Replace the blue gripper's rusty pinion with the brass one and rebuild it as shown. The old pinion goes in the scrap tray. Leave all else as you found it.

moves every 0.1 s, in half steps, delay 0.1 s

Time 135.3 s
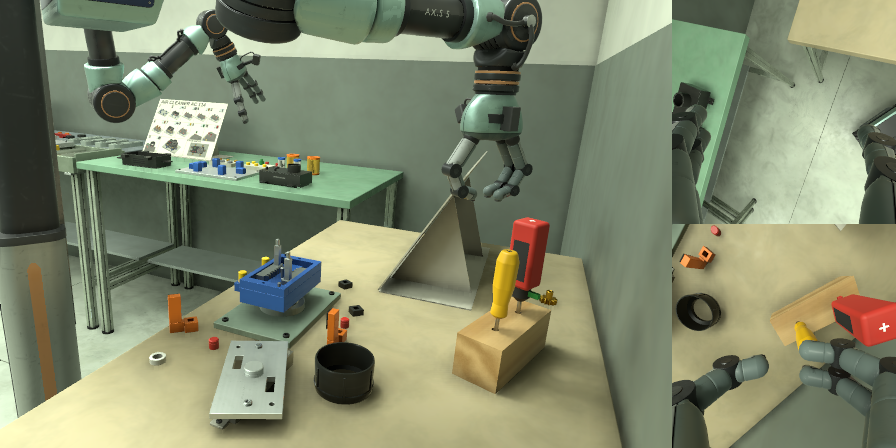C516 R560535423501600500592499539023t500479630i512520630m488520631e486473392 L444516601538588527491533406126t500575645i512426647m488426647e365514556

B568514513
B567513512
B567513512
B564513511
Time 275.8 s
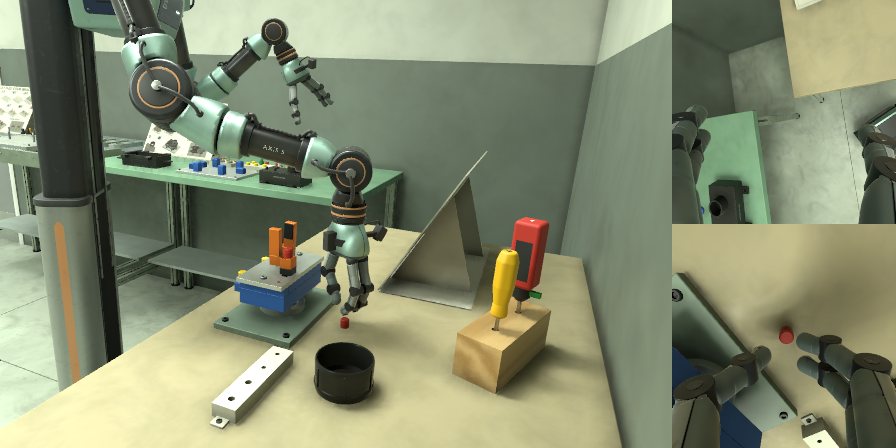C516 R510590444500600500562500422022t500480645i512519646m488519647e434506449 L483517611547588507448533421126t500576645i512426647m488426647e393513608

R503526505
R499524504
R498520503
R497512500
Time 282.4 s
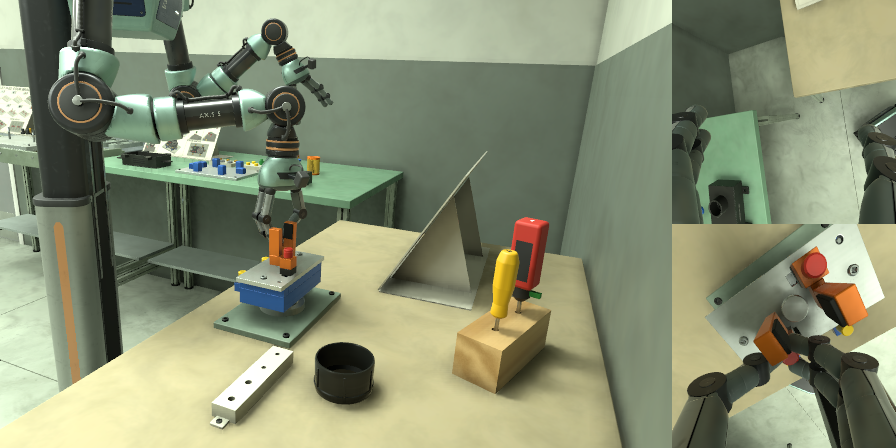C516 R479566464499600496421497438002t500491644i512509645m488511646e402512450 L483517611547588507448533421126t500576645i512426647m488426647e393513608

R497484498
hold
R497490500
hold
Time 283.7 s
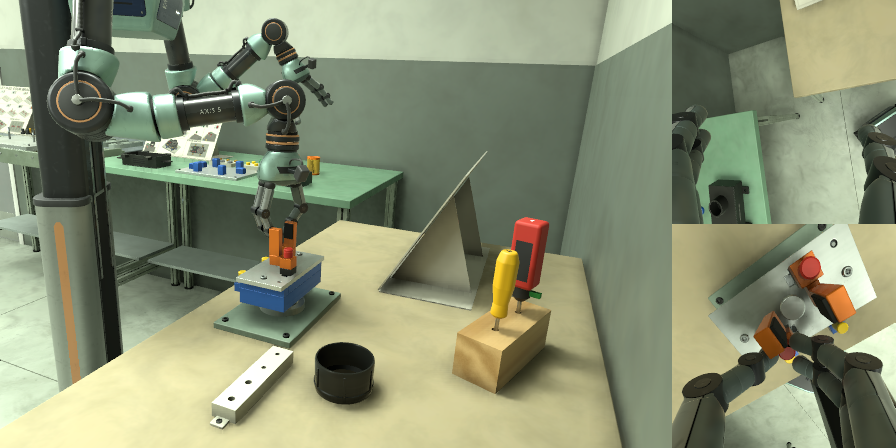C516 R479564464499600496421497438012t500486645i512514646m488515647e402512449 L484517611547588507448533421126t500576645i512426647m488426647e393513608

hold
Rt500488500m500511500
hold
hold
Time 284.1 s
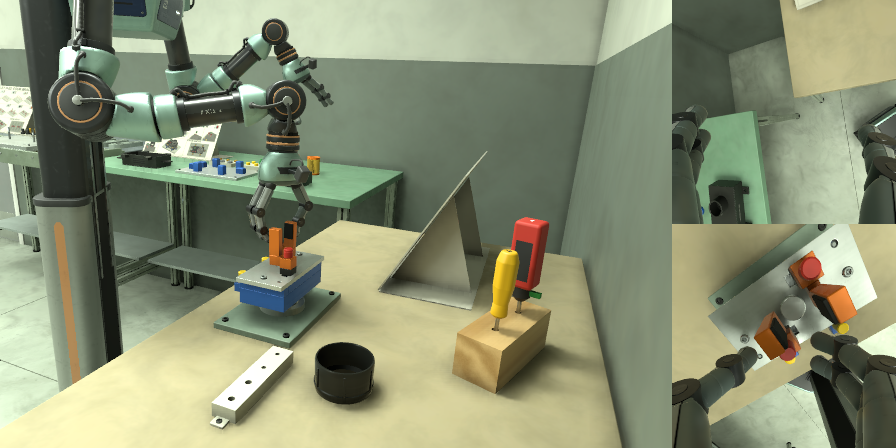C516 R479564464499600496421497438048t500467645i512532646m488532646e402512449 L484517611547588507448533421126t500576645i512426647m488426647e393513608

R497494500
R498476499
R494460501
R468456508
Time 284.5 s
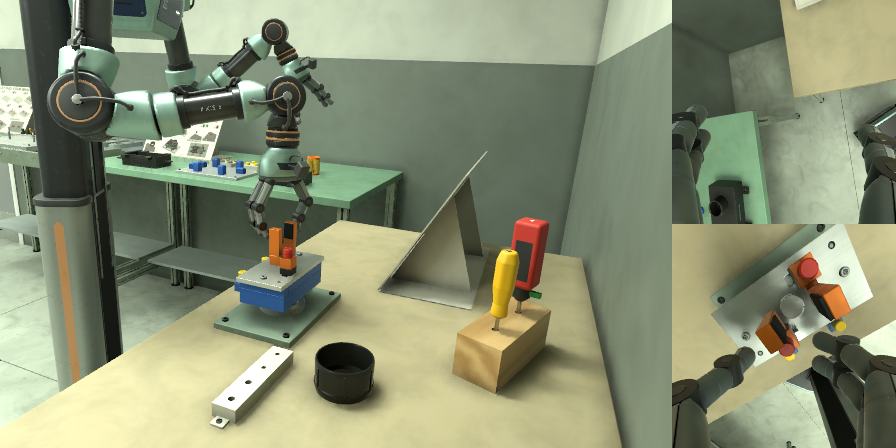C516 R479561464499600496421497438050t500466645i512533646m488533647e403512448 L484517611547588507448533421126t500576645i512426647m488426647e393513608

R435460518
R406468520
R390472518
R399472509
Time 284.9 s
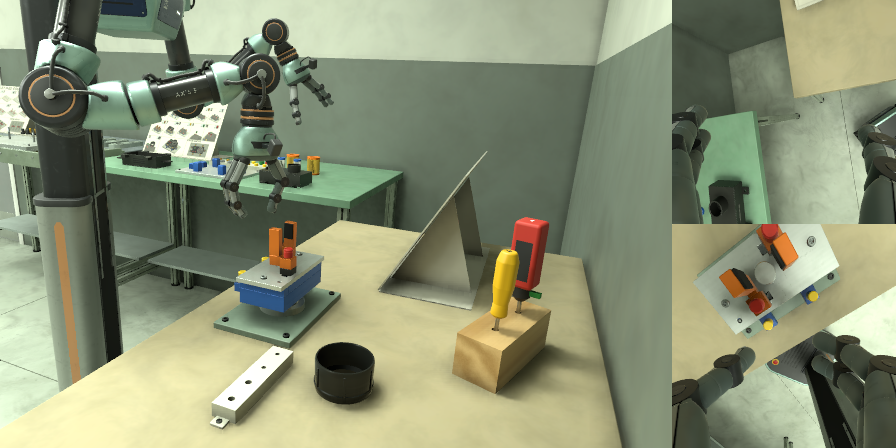C516 R464553467499600496421497438050t500466645i512533646m488533647e393510446 L484517611547588507448533421126t500576645i512426647m488426647e393513608

R416472503
R440478499
R461484498
R481492498
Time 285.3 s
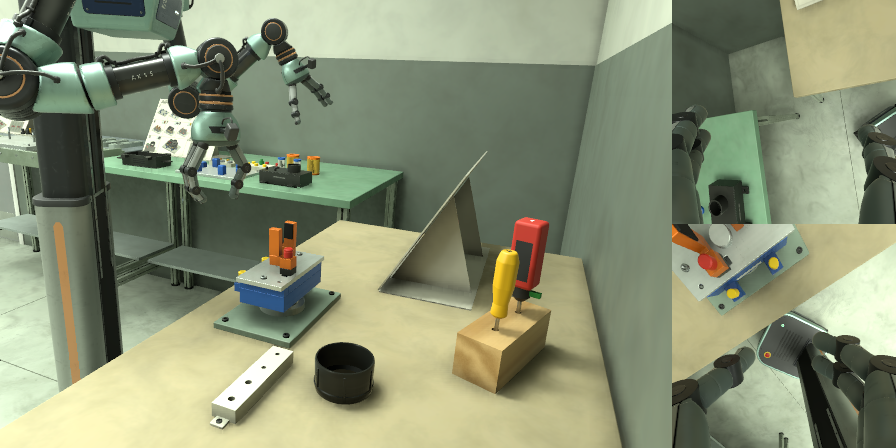C516 R448548468500600496421497438050t500466645i512533646m488533647e377504442 L483517611547588507448533421126t500576645i512426647m488426647e393513608

hold
hold
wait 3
R498500499
hold
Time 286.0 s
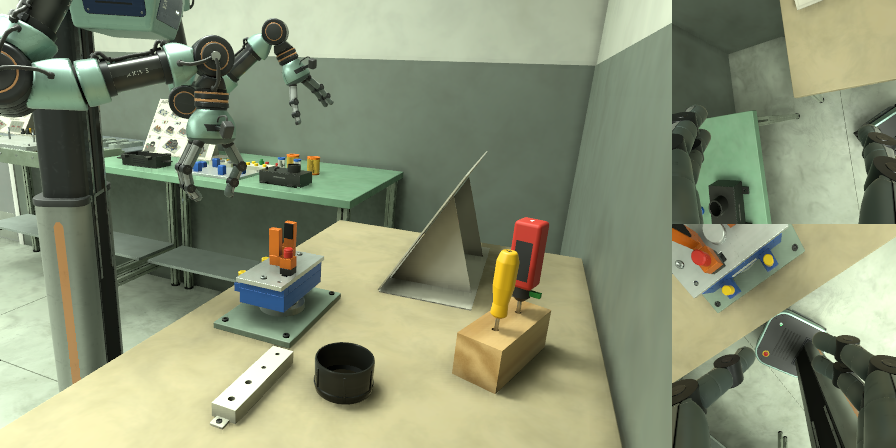C516 R447548468499600496421497438050t500466645i512533646m488533647e375502440 L484517611547588507448533421126t500576645i512426647m488426647e393513608

hold
hold
hold
hold
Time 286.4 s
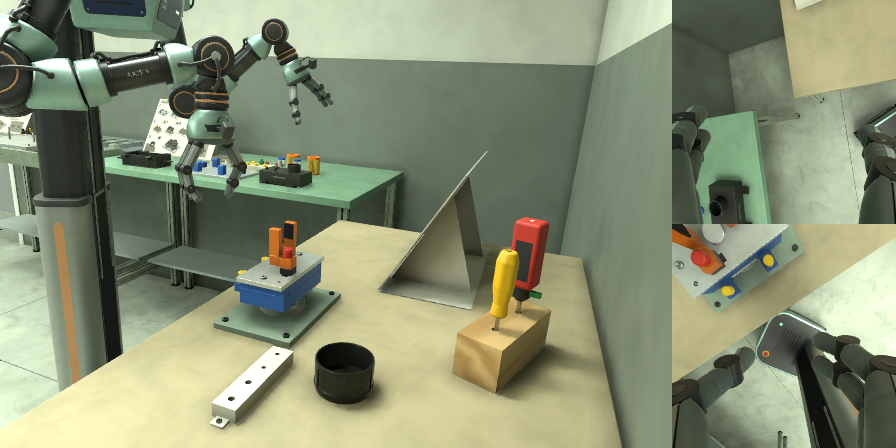C516 R447548468499600496421497438050t500466645i512533646m488533647e375502439 L484517611547588507448533421126t500576645i512426647m488426647e393513608

hold
hold
hold
hold
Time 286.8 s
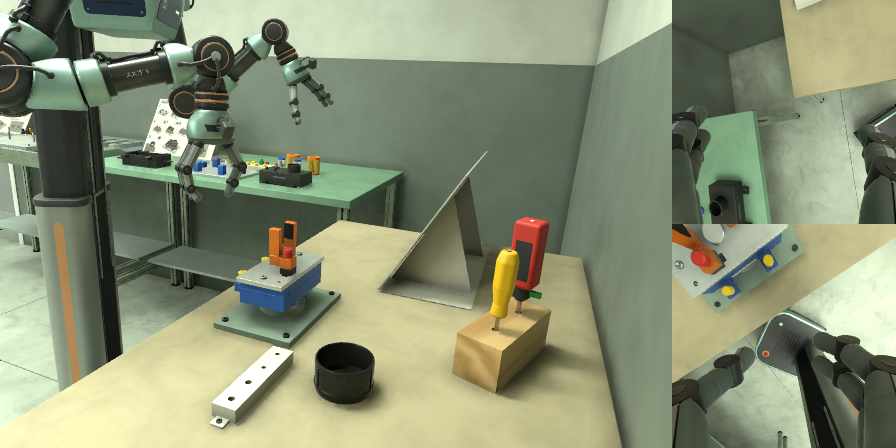C516 R447548468499600496421497438050t500466645i512533646m488533647e375502439 L484517611547588507448533421126t500576645i512426647m488426647e393513608

done
